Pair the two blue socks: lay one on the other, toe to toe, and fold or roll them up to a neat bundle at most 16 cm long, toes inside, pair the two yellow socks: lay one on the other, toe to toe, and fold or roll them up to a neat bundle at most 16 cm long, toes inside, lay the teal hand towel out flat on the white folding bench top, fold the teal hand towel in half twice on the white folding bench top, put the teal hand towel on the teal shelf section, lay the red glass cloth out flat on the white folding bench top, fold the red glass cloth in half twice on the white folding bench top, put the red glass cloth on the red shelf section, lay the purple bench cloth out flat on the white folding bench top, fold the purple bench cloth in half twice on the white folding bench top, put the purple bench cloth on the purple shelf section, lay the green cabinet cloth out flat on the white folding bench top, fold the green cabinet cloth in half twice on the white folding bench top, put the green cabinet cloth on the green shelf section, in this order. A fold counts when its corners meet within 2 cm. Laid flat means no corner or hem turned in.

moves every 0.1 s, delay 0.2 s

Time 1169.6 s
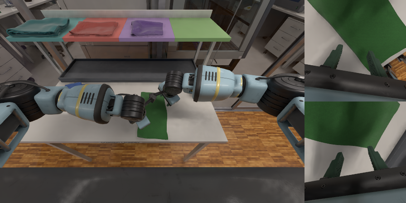C552 R518621347495593537449466579058e591555297 L488622319504593536550529419058e408559297 E500552

R499503489500513510496e511506494 L498503519503516502497e494492499
R499503489500512510500 L499503518504515501500e495494499
R498503490500511509496 L499503516504515501496e495496499
R498503491499510508500 L499503515503513501500
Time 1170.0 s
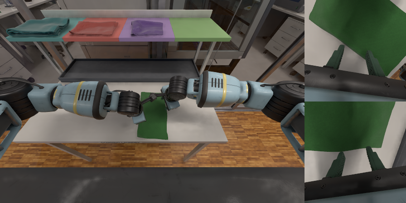C552 R518623342488592538472460587051e596559295 L487623327511592538528534410051e405556296 E500552

R498502492499509508497 L499502514503512501496
R499502494500508507500 L499502512503510501500
R499502494500506506496 L500501509502508501497
R499501496500504504500 L500501506501506500500
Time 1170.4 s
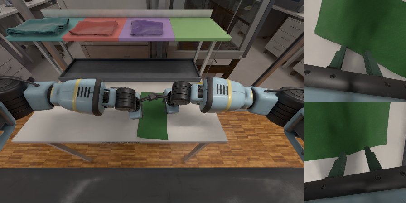C552 R517623338482590539491459591044e599562292 L487624333517590540509539408043e403555296 E500552

R499501498500503502500 L500501504501504500500
hold
hold
hold
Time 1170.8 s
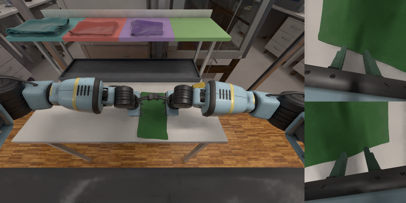C552 R516624336479589541500458591040e601565291 L487624336520589541499542409040e403554295 E500552

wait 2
B496500500
B484500500
B468501500
B455501500
B450501500
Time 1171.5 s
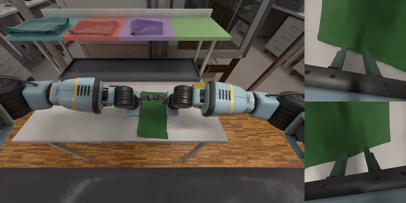C552 R516624336480589541500459591040e601565289 L487625336520589540499541409040e403554294 E500552

B455500500
R501501502 B466500500
B483500500
hold
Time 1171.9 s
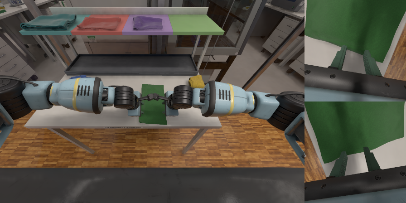C552 R516624337480589541500458591040e601565292 L487624337521589541499542409040e403554296 E500552

hold
hold
hold
hold
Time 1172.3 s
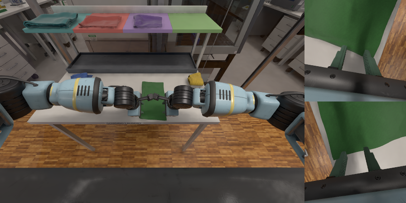C552 R517624336480589541500458591040e601565290 L487624336520589541499542409040e403554295 E500552

hold
hold
hold
hold
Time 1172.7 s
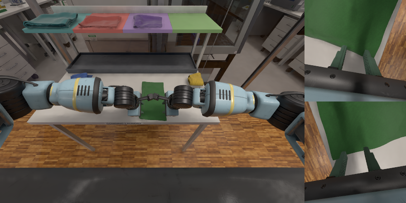C552 R516624336480589541500458591040e601565291 L487624336520589541499542409040e403554295 E500552

R500503500 L500502500
R499506500 L500506502
R498510501 L500510503
R497512501 L501512504
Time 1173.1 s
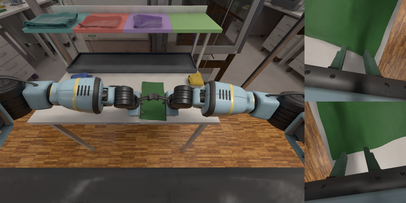C552 R516624336480589541500458591040e601565291 L487624336520589541499542409040e403554295 E500552

R497514501 L501514505
R498514501 L501513505501500500500
R499511501501500500500 L501511503
R499507500 L500507502
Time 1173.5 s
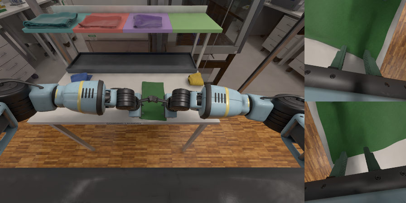C552 R515629337480589541500458591040e599568290 L487629338520589541499542409040e404557295 E500552

R499504500 L500503502
hold
hold
hold
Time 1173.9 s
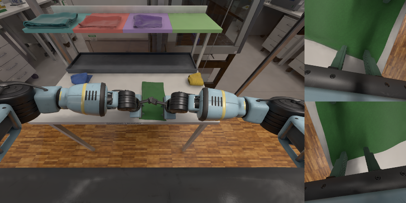C552 R515632337480588542500457590039e599570290 L487632339520589541499542409040e405559296 E500552

R500503498 L500503499
R500503496 L500504496
R500503493 L500504492
R500504490 L500504488
R500505488 L500505485
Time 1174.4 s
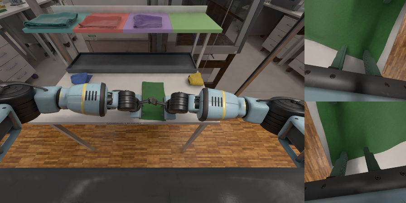C552 R515632336479588542500457590039e599570290 L487632339520589542499543410039e405559295 E500552

R500505487 L499506483
R500506487 L499506484
R501506489 L499506486499500501500
R501506491 L499506489e500500500
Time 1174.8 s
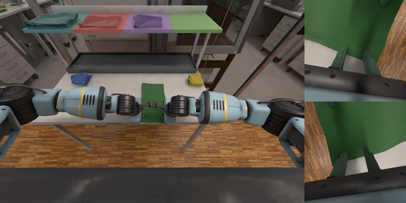C552 R514632332479588542500457590039e600571289 L487632333521588542499543410039e403560295 E500552

R501506493 L499507492
hold
R501506498498500500500
hold
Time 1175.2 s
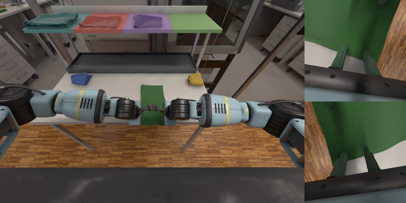C552 R514632329479588542500457590038e600571289 L487632329520589542499543410039e403560295 E500552

hold
R502500498502501499500 L498500497502501500500
R503493497505501499500 L497493496504501500500
R503487497508500499500 L498487497507500500500
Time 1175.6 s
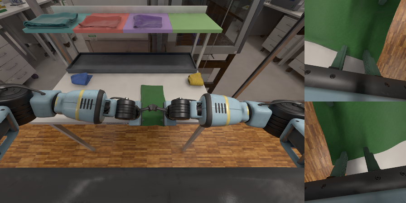C552 R514632329479589541500458591038e600571289 L487632329520589542499543410039e403560295 E500552

R502484496510500500500e505495499 L499484497510500500500
R501490492511500500500 L499491492511500501500
R500496489512500500500 L499497488512500501500
R500501484512500499500 L499500484513500500500
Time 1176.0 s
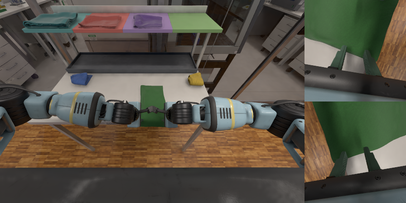C552 R515628327480584551500449586040e602571288 L486627327521584550498551414040e401560293 E500552

R500501480514500500500 L499500480514500500500
R499501478515500500500 L500502478514500500500e504518496
R500502479514500500500 L501503479514500499500e506519496
R500503484514500500500 L500503483514500499500e507519496
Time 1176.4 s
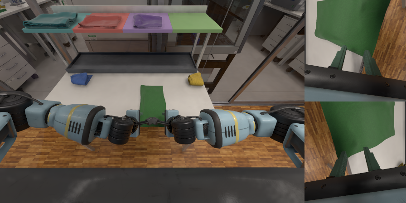C552 R515627320480573565500433574040e603575285 L486627320520573565498567425040e400565291 E500552

R500504488513500500505 L500503487513500500505
R499505492512500500500 L500505493512500500500
R500508496512500500500 L500508496512500500500
R500512498511500500500e494512495 L500511498512500500500
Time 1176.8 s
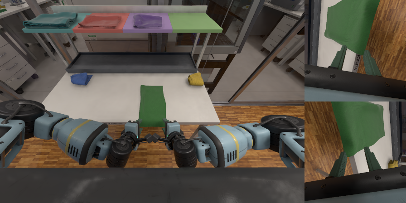C552 R515628313480558579500420559045e602583282 L486628313521558578499580440045e403573290 E500552

R501514499511500500500e493511496 L500514499511500500500
R500514499510500500500 L500515499510500500500
R500514498509500500503 L500513498509500500503
R500511498507500499500 L500510499507500500500
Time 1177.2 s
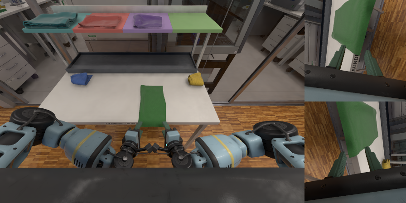C552 R515632312480544588500410545045e599588279 L486632312521544587499589455045e406580288 E500552

R500507499504500499500 L500507499504500500500e502509494
R500503500502500500500 L500504500e499506495
hold
L500501500
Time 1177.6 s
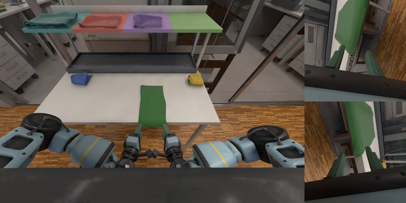C552 R515636311481534592499406535048e597592277 L486636311521534591499594465048e408586285 E500552

hold
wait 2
R500500503 L500500503
R499500507 L500500507
R499501511 L501500511
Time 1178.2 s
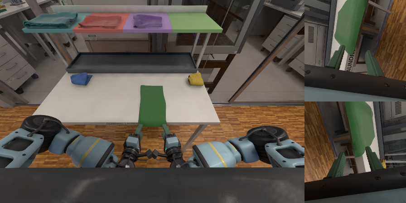C552 R515637311481534592500406534048e597592277 L486637311521534592499594465048e408586285 E500552

R499501514 L501500514501500500500
R499500515500500501500 L501500515
R499500515 L501500515
R499500511e499494505 L500500512
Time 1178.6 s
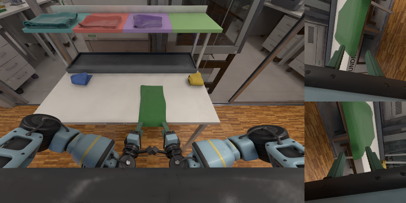C552 R515637315481534592500406534048e597591278 L486637315521534592499594466048e407585285 E500552

R499500508500499500494 L500500508500500500493
R499499504 L500499504
R501498501500500500489 L500498501500500500487
R500496499 L500496499e501497503
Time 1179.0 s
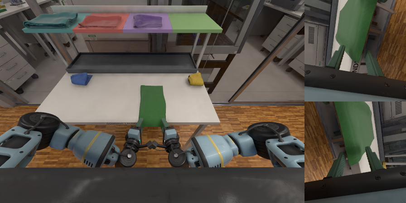C552 R514637321480533592500406534046e597590280 L487637321521533592499594466048e407584286 E500552

R500495498500500500493 L500495498500500500480
R500496499 L501496499
R500497499500500500493 L500497499500499500490
hold
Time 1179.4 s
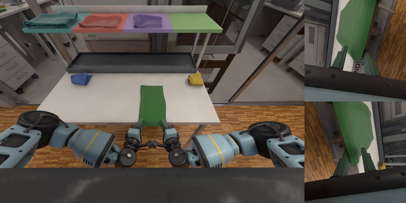C552 R515635320480534592500406534028e597589280 L487635320521534592499594466030e407583287 E500552

R501500499500500500492 L500500498500500500493
R501502499
R500502498500500500495 L500502499500500500494
R499502498 L500502499
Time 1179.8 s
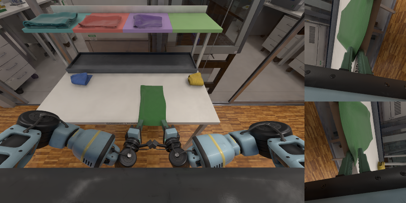C552 R515635320480533592500406534013e597589280 L487635320520534592499594466013e407583287 E500552

R500502499500500500497 L500502499500500500497
R500502500 L500502499
R500504499 L500503499500500500504
R500504499499500500504
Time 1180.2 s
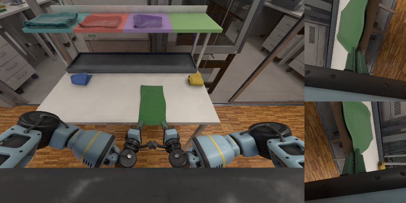C552 R515635320480533592501406534003e597589280 L487635320520533592499594466003e407583287 E500552

L500502499
R500502500499500499497 L500501500499500500497
hold
R500501500
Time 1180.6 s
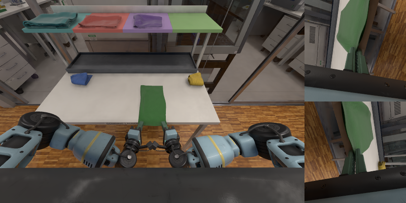C552 R515636319480533592501406534004e597590279 L487636319520533592499594467004e408584286 E500552

hold
L500502499
hold
hold
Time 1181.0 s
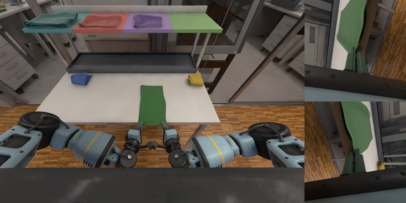C552 R515635320480532593500406533003e597590280 L487635320520533592499594467003e408584287 E500552

R500504499498500500500
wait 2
R500502499 L500499500
R500499499496500500500 L500497501498500500500
R500494500495500499500 L500493502496500500500
R501490501494499499500 L499488502494501500500
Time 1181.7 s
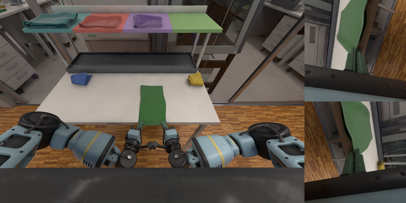C552 R515635320480533592501406533002e597590280 L487635319520533592499594466003e408584287 E500552

R501484503494500500500e506485507 L499483503494501500500e493482506
R501480503493500500500 L499480504494500500500
R501478504492500500500 L500478504493500500500
R500477504492500500500 L500477503492500500500
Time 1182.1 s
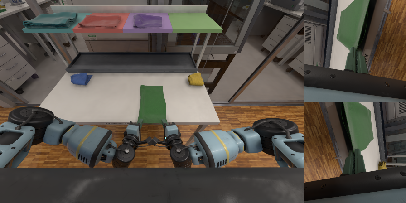C552 R515630320480541589500409542002e599586281 L486629321521540589499591459002e405579288 E500552

R500476505493500500500 L500475504492500500500
R501474505492500500500e504479509 L500474505492500500500e494475507
R500471505491500500500e504475510 L500470506491500500500
R500467506491500500500e503474510 L499466507491500500500
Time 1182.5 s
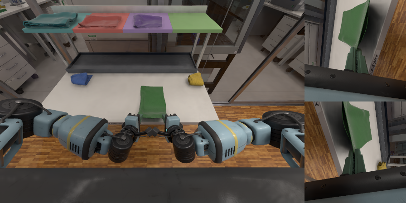C552 R515620322480551584500415552002e602579284 L487619322521550584499586449002e402571290 E500552

R500460508491500500500e502470511 L499460509491500500500
R500456509490500500500e502467511 L500457509490500500500
R500453510490501500500e501465509 L500454509490499500500
R500455509491500500500e499467507 L500456507491499500500
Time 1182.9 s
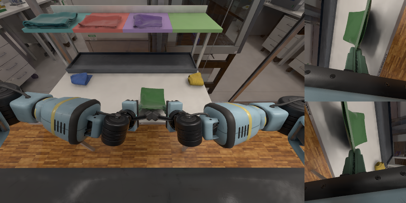C552 R515604325479561576500422563002e603567288 L486603325521561576499578438002e399557293 E500552

R500456508492500500500e499468506 L500456507492500500500
R500458506492500500500 L501458506492500501500
R500458506493500500500 L501457506493500500500
R500460505493500500500 L500459505493500500500
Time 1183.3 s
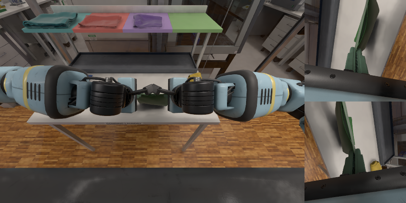C552 R515584329480571568500431572002e603553292 L487584329521570568499570428002e397542293 E500552

R500464504494500500500 L499464504494500500500
R500466502495500500500 L500467502494500500500
R500470499495500500500 L501470499495500500500
R500473496495500500500 L501472495495500500500
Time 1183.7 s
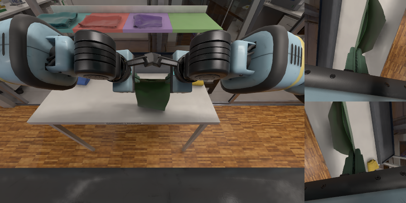C552 R515568330479577561500438579002e602542293 L487567331521577561499562422002e397531293 E500552

R500476494495500500500 L500475492495500500500e502482497
R500478491495500499500e496483500 L499478490495500500500
R500484489495500499500 L499484489496500500500
R500488487496500500500 L500489488496500500500
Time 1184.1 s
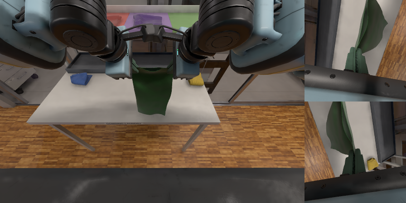C552 R515556328479581554500444583002e600535294 L487555328521581555499556417002e398524292 E500552

R500498485495500500500 L500498485495500501500
R500499483496501500500 L500499483495500500500
R500502480496501500500 L500502480495500500500
R500503480495500500500 L499503480496500500500
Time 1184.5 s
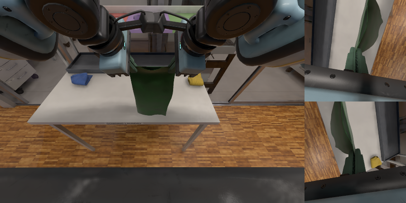C552 R515553323480585549500450587002e599531294 L487552322520584549499551414002e399520291 E500552

R500504483 L500504483496500500500
R500505488497500500500 L500505488496500500500
R500509493497500500500 L500510493
R500514497497500500500 L500514497498500500500
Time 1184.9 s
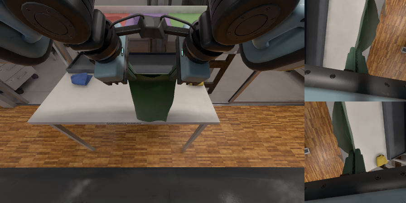C552 R515554315480587545500454589002e599531294 L486553315521587544499545411002e398520291 E500552

R500521499498500500500 L500521500498500500500
R500526499498500500500 L500526500498500500500
R500529499 L500528499
R500526499 L500526499499500500500
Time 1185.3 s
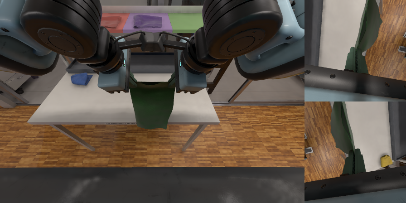C552 R515561313480589541500458591002e600534294 L486560314521589542499543410002e398523291 E500552

R501520499 L499521500
R501514500499500500500e504505499 L499514500
R500508500 L500507500
hold
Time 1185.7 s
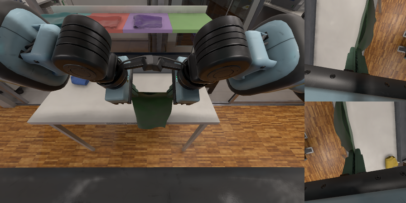C552 R515571313480589541500459591002e601541294 L486570313521589540499542409002e398529292 E500552

L500499500
hold
hold
hold
